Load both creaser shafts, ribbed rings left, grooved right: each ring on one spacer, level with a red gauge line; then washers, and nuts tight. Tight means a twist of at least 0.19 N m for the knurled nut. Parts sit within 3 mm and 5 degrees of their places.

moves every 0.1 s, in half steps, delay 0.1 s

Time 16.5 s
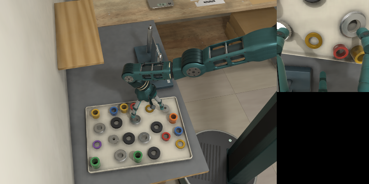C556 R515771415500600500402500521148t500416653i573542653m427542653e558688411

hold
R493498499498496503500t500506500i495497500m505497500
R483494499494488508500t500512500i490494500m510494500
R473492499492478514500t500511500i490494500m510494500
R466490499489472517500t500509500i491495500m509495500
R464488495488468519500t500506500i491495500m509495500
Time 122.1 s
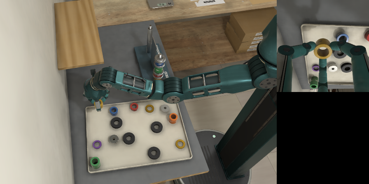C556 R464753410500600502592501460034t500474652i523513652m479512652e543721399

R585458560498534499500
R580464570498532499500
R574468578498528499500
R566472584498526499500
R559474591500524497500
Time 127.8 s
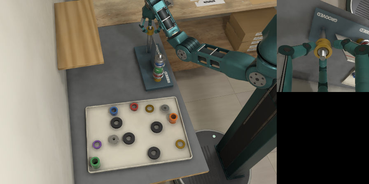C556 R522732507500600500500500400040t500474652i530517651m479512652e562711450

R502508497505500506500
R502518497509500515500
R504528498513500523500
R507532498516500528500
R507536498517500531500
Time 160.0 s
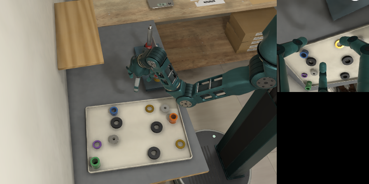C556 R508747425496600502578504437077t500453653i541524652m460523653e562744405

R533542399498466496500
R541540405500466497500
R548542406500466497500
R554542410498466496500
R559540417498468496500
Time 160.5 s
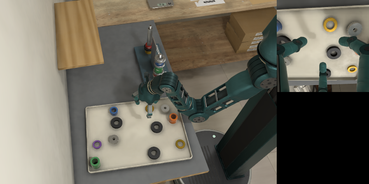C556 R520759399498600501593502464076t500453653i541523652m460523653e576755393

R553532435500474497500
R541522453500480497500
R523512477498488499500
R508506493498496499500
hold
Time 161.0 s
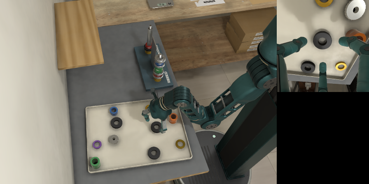C556 R529764388499600501598501480076t500453653i541523652m460523653e586759390

hold
R498516499t500503500i498499500m503499500
R498532499t500505500i496498500m504497500
R498542499t500505500i496498500
R497544500t500504500i496498500m503498500
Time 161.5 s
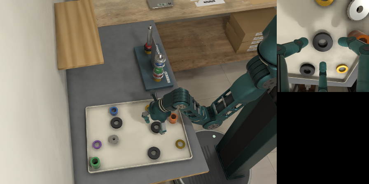C556 R529769388500600500598500479071t500457653i538522652m462522653e588760390

R497542500t500504499i495497499m505497499
R500534500t500501500i498499500m501499500
R500518500
R500506500
R500500500
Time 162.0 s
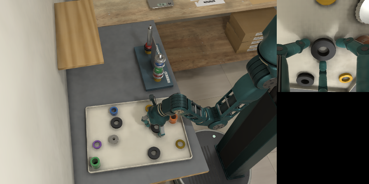C556 R528777388500600500598500479064t500460653i535520652m465520653e595762391

hold
Rt500503500i498499500m503498500
Rt500509500i493496500m508496500
Rt500512500i490494500m510494500
Rt500502499i497498499m503498499
Rt500504498i494496497m506496497
Rt500507497i489494496m511494496
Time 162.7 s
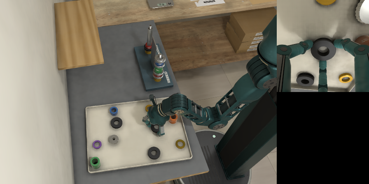C556 R528777388500600500598500479052t500467653i531518653m470517653e595762391

R500498500t500508498
R500490500
R500476500
R500460500
R500448500
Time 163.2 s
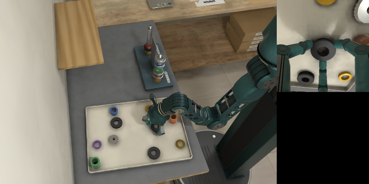C556 R528774388500600500598500479050t500467652i530517652m471517652e592761391

R500450500
R500462500
R500478500
hold
hold
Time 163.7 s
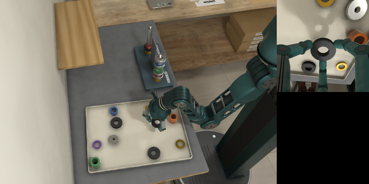C556 R528764388500600500598501479050t500467652i530517652m471517652e585759390

hold
R483488519500508500500
R465476541500518503500
R453464564501526506500
R449458579502530507500
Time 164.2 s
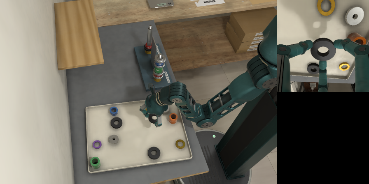C556 R522759396498600501595502468050t500467652i530517652m471517652e578756392

R451452589505532506500
R457450591505532506500
R463448593504532505500
R472448595504532505500
R477448598504532505500
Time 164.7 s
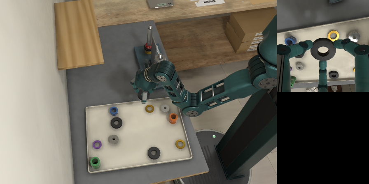C556 R511746421494600505581508442050t500467652i530517652m471517652e564745402

R480448598504532505500
R485450597504532505500
R493450598502532504500
R498450600502530504500
R502450602502530504500
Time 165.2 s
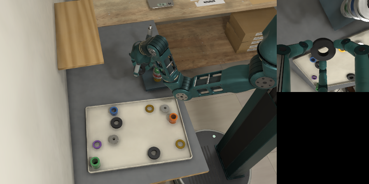C556 R508734445492599508562511423050t500467652i530517652m471517652e557736414

R507452602502532501500
R510454601500532500500
R516458603500532500500
R520462604500532500500
R526466604497532500500
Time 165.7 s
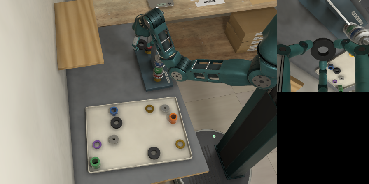C556 R511721476495599510534511407050t500467652i530517652m471517652e553719434

R529472606496532499500
R535484605492532497500
R537498602490534497500
R534518584491528498500
R527536564492522497500
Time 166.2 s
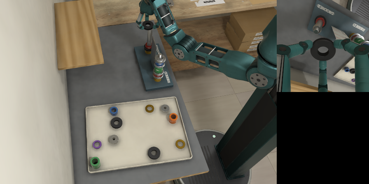C556 R520719502499600502506502400050t500467652i530517652m471517652e558705450

R514548534496512499500
R503546510
R498530499
R498510496i491493497m509493497
Ri491493497m509493497
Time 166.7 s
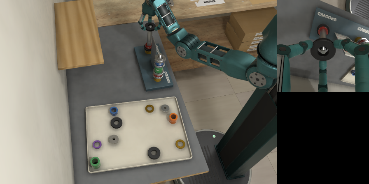C556 R522727507500600500500500400050t500467652i530517652m471517652e561708451

Ri491493497m509493497
Rt500510497i489492496m512492496
R502502501t500514495i483489494m517489493
R502506501i483488493m518488492
R503510500t500514495i483488493m517488492
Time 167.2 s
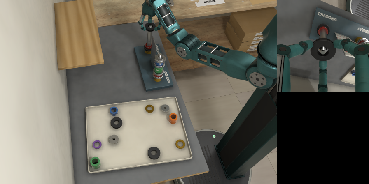C556 R522728507500600500500500400049t500467652i529517652m472516652e561708451

R501514498i483489493m517488492
R503524500i483488493m517488493
R504530498i483488493m517488493
R504522498i483488493m517488493
Ri483489493m517488493
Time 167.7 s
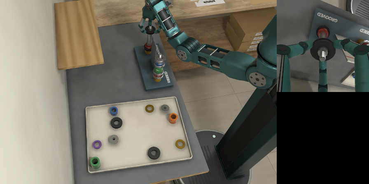C556 R522734507499600500500500400049t500467652i529517652m472516652e562713450

Ri483489493m517488493
Ri483489493m517488493
Ri504502500
Ri509505502
Ri510505502
Ri510506501
Ri509505501
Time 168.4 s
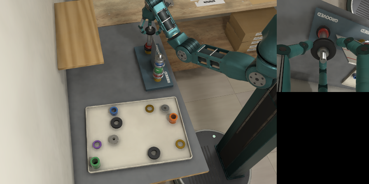C556 R522734507499600500500500400056t500468652i538522654m472516652e562713450

Ri507504500
Ri507504499
hold
hold
hold
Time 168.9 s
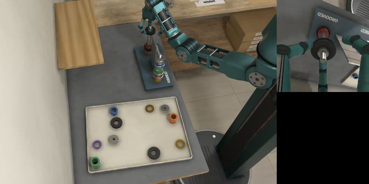C556 R522734507499600500500500400063t500468652i548527653m472516652e562713450

R505508496505500506500i504502499
R505520496511500516500t500511497m513493496
R508530496513500525500t500510497
R508534496515500529500
R508534496517500531500
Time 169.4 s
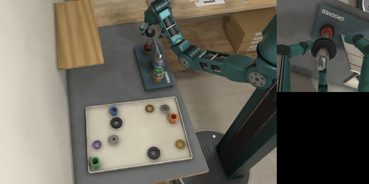C556 R522739507483598510500510401065t500468652i551530652m472516652e568726446

R508536496517502531500
R507536498518502532500
R507538498517500531500
R507552498516500528500
R507568498513500523500
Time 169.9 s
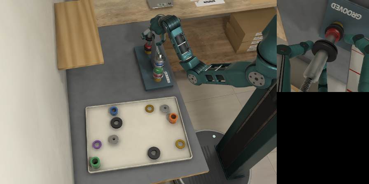C556 R522750507457587525494525403064t500469651i551530652m473516652e581744436

R507564498507500513500
R507548498
R507528498
hold
hold
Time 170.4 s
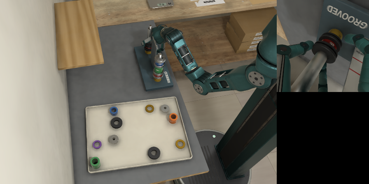C556 R522759507451583528493528404064t500469651i551530652m473516652e586750431

R504502498t500507498m509495497
R505494496t500502499m503498499
R508472496500500500500t500499500m499500500
R510444497500500500500t500499500i501501500
R504422505496500489500t500499500i502501500m499501500
R493414515490500477500t500498500i503502500m499501500
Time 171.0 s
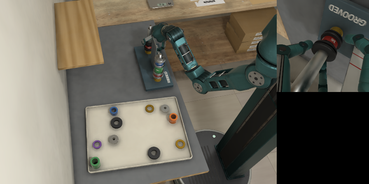C556 R523752507452583528493528404067t500467652i552530652m471517652e583746435

R485414519485500471500t500487500i506503500m489506500
R486414515483502467500t500487500i504502500m488507500
R493408502482500468500t500490501i501500501
R497408488482498471500t500496501i498499501
R488432463487492477500t500498500i496498500
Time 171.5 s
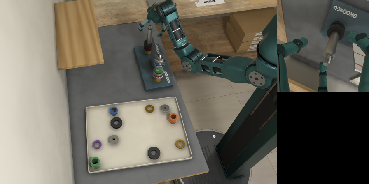C556 R521729509477596514499514401088t500454652i556532652m460523652e566719450

R471464440491484483500t500499500i496497500
R454498422493476487500i496497500
R446516410495472491500i496498500
R446530403496468492500i496497500
R452536402498468493500i496497500
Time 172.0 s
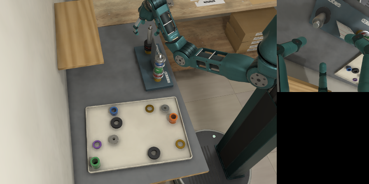C556 R512724490489599504519506402085t500452653i550529652m459524652e557717441

R456538403498468496500i496497500
R459536403500468497500i496497500
R460536401498466496500i496497500
R460536401498466496500i496497500
R462534399501466496500
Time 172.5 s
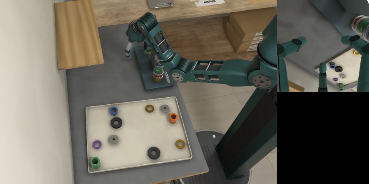C556 R500734464493600501548504412081t500452653i544526652m459524652e553726426

R463532398501466496500
R464528396501464496500
R464526396501464496500
R462524395501464496500
R462522395500464497500
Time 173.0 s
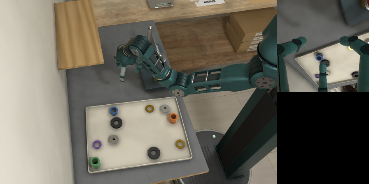C556 R490742436497600501574503433079t500452653i542524652m459524652e551731410

R462520395501464498500
R460518395501466498500
R457516396501466498500
R454514396501466498500
R452512395501468498500
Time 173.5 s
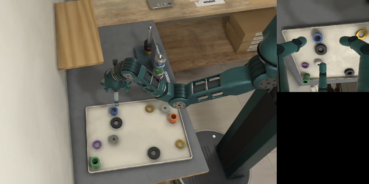C556 R479747408500600502592501460079t500452653i542524652m459524652e548729396

R452508395500470500500
R456504397500470500500
R458502397500472500500
R460500395499474502500
R462498392499474502500
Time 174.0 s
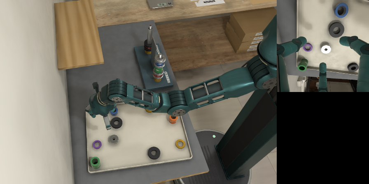C556 R467749380501600503599500487079t500452653i542524652m459524652e543719383

R466496390497474500500
R472500392496474502500
R481512394496476502500
R489524400496478502500
R497536429499486502500
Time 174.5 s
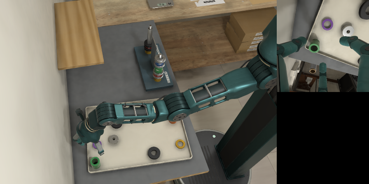C556 R460751351501600501599499511079t500452653i542524652m459524652e540703370

R501542463499494502500
R500530487
hold
hold
hold
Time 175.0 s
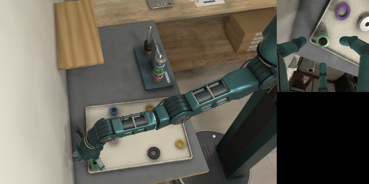C556 R460758343500600501599500515079t500452653i542524652m459524652e540702367

hold
R500510500500498500500e500514503
R499526502e499528502
R499536502e499538502
R500530500e500532500
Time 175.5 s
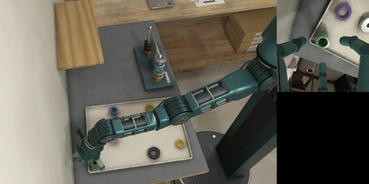C556 R460761344500600501599500516079t500452653i542524652m459524652e540707367

R500516500e500518500
Re500504500
hold
hold
R500502500
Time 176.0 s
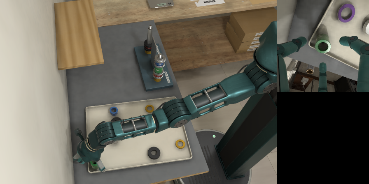C556 R460764344500600500599500516079t500452653i542524652m459524652e540709367

Rt500501500i499499500m501499500
R500510500t500507500i494497500m506497500
R500522500t500512500i490494500m510494500
R500528500t500512500i490494500m510494500
R500528500t500501500i498499500m502499500
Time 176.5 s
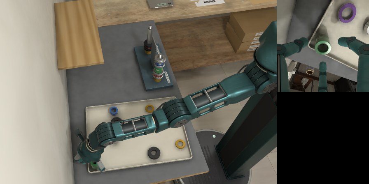C556 R460768344500600501599500516063t500461653i536521653m466520653e540709367

R500518500t500505499i494496499m506496499
R500508500t500503500i497498500m503498500
Rt500502499i497499499m502499499
Rt500500501i500500501m500500501
Rt500501500i498499500m502499500
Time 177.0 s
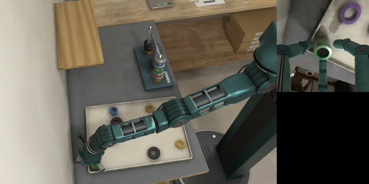C556 R460771344500600500599500516052t500466653i530517653m471517653e540709367

Rt500500501i500500501m500500501
Rt500505500i495497500m504497500
Rt500510500i491495500m508495500
Rt500513500i489494500m511494500
Rt500503499i496498499m504498499
Rt500505497i493496496m507496496
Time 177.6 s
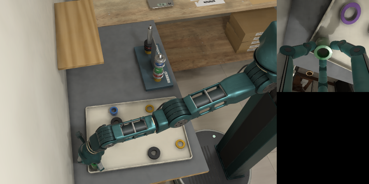C556 R460771344500600500599500516036t500474654i523513654m477513654e540709367

Rt500508496i489493494m511494494
hold
R500492500t500508497i490494496
R500480500
R500462500
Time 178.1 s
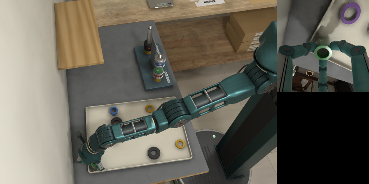C556 R460769344500600500599500516035t500475652i523513652m478513652e540709367

R500446500
R500446500
R500456500
R501474498
R501488498
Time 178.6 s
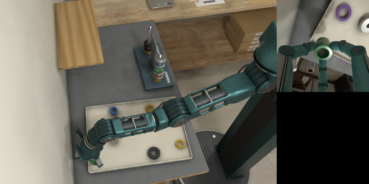C556 R460758343500600500599500516035t500475652i523513652m478513652e540707367

hold
R500500500
R499500502
R497488518500504500500
R493474542500510500500
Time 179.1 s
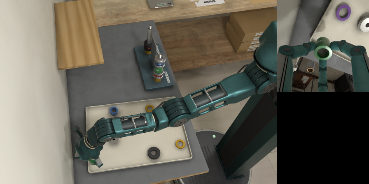C556 R460757345500600501599500515035t500475652i523513652m478513652e539707368

R489458567502516501500
R490444585503518500500
R493438594503520500500
R498440597503522500500
R504442599503524500500
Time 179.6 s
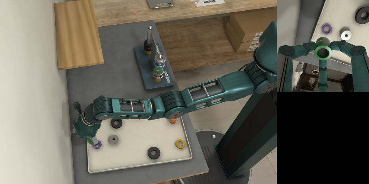C556 R458743367500600502600500498035t500475652i523513652m478513652e537707377

R508444600503524500500
R512446603500526500500
R517450602500526500500
R520452604500526500500
R524454602501526498500
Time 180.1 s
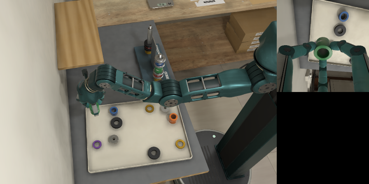C556 R461729394500600502597501474035t500475652i523513652m478513652e535706391

R527454602501528498500
R532458603500528500500
R534464603498530499500
R537466602498530499500
R540466602500530500500
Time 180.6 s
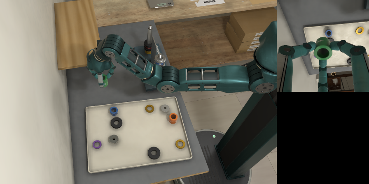C556 R470718422501600501586500449035t500475652i523513652m478513652e535703405

R543470601500530500500
R544472600498532499500
R547476600498532499500
R548478601500532500500
R550482602500532500500
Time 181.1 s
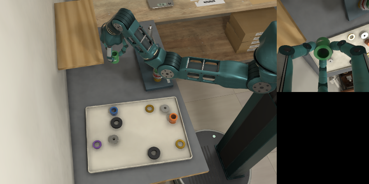C556 R482711449500600500568500427035t500475652i522513652m478513652e538700421

R553484602500534500500
R554486600500532500500
R555488598500532500500
R557492597500532500500
R561496595500532500500
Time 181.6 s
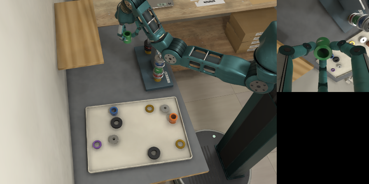C556 R497708476500600499543499410035t500475652i522513652m478513652e545697437

R566498591501532498500
R570500589503532500500
R571504585502530501500
R565510573500526500500
R553516559501522498500i491493496m509494496
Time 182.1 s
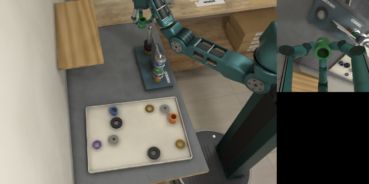C556 R515709499499600499516499401035t500475652i522513652m478513652e554697450

R543526546503518500500i491493496m509494496
R536540533503514500500i491493496m509494496
R524548518i491493496m509494496
R511552506i491493496m509494496
R503536500i491493496m509494496
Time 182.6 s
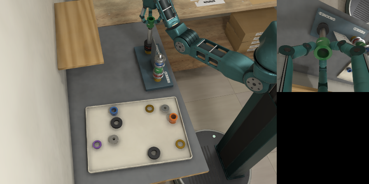C556 R523720507500600500506500400035t500475652i522513652m478513652e559706453

R498514499i491493496m509493496
R498500499i491493496m509493496
Ri491493496m509493496
Ri491493496m509493496
Ri491493496m509493496
R500500500i491493496m509493496
Ri491493496m509493496
R500504500i491493496m509493496
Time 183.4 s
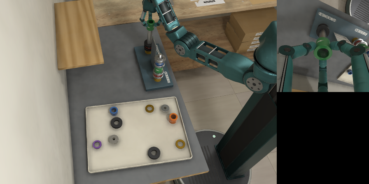C556 R523722507500600501506501400035t500475652i522513652m478513652e559707453

R500508500i491493496m509493496
R500514500i491493496m509493496
R500524500i491493496m509493496
R498538499i491493496m509493496
R498554499i491493496m509493496
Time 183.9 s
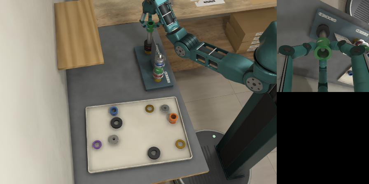C556 R522726507500600501506501400035t500475652i522513652m478513652e560711452

R498566499i491493496m509493496
R501572498i491493496m509493496
R501568498i491493496m509493496
R500556500i491493496m509493496
R500538500i491493496m509493496
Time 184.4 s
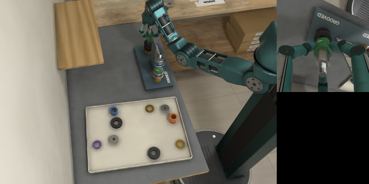C556 R522744507500600501506501400035t500474652i522513652m478513652e563723449

R501518498i491493496m509493496
Ri491493496m509493496
Ri491493496m509493496
Ri492493496m509493496
Rt500505498i494495498m506495498
R500498500t500501500i499499500m501499500
R499488502t500499500i501500500m499500500
